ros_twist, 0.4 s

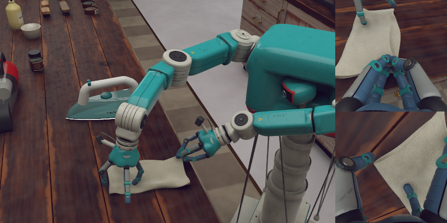R 680 -383 22, 21 -10 -97, -69 69 -22, 72, tips 0 -43 123, 96 0 109, 0 42 123, -96 0 109. L 504 -275 37, 48 -73 -49, -40 -67 62, 0, tips 0 5 124, 7 0 127, 0 -6 126, -6 0 125. Camera 1320 116 819, -73 -39 -57, -48 88 0

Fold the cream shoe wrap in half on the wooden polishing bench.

right_twist: {linear: {x: -0.001, y: 0.001, z: 0.011}, angular: {x: 0.00, y: 0.00, z: 0.00}}
right_gripper: {position: 0.072}
right_thumb: {thumb_x: 0.000, thumb_y: 0.000, thumb_z: 0.000}
right_index: {index_x: 0.000, index_y: 0.000, index_z: 0.000}
right_middle: {middle_x: 0.000, middle_y: 0.003, middle_z: 0.000}
right_ring: {ring_x: 0.000, ring_y: 0.000, ring_z: 0.000}
left_twist: {linear: {x: 0.000, y: 0.000, z: 0.000}, angular: {x: 0.00, y: 0.00, z: 0.00}}
left_gripper: {position: 0.000}
left_thumb: {thumb_x: 0.000, thumb_y: 0.000, thumb_z: 0.000}
left_index: {index_x: 0.000, index_y: 0.000, index_z: 0.000}
left_middle: {middle_x: 0.000, middle_y: 0.000, middle_z: 0.000}
left_ring: {ring_x: 0.000, ring_y: 0.000, ring_z: 0.000}
